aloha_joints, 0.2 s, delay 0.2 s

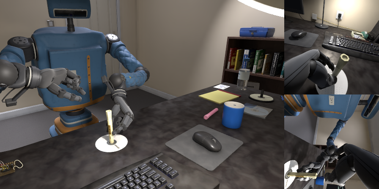R joints 72 36 -33 76 121 -86 -119, 625 -168 195, 45 69 -56, -72 65 22, 18, tips 17 22 123, 26 71 125, 6 44 75, -13 40 67. L joints 72 10 -67 83 26 -62 110, 679 -80 47, 17 -69 -70, -91 -38 16, 4, tips 15 -31 123, 24 -57 124, 6 -44 68, -13 -42 60. Torso joints 205. Camera 1236 -378 407, -74 58 -33, 62 79 -1
[1.259, 0.169, -1.170, 1.440, 0.445, -1.090, 1.920, 0.04, 0.015, -0.031, 0.123, 0.024, -0.057, 0.124, 0.006, -0.044, 0.068, -0.013, -0.042, 0.060, 1.253, 0.634, -0.584, 1.321, 2.110, -1.500, -2.077, 0.19, 0.017, 0.022, 0.123, 0.026, 0.071, 0.125, 0.006, 0.044, 0.075, -0.013, 0.040, 0.067, 0.205]

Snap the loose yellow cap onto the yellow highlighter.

[1.259, 0.170, -1.170, 1.441, 0.445, -1.090, 1.920, 0.00, 0.016, -0.035, 0.122, 0.024, -0.053, 0.123, 0.006, -0.044, 0.067, -0.013, -0.042, 0.059, 1.261, 0.637, -0.588, 1.329, 2.106, -1.503, -2.061, 0.19, 0.017, 0.022, 0.123, 0.026, 0.071, 0.125, 0.006, 0.044, 0.075, -0.013, 0.041, 0.066, 0.205]
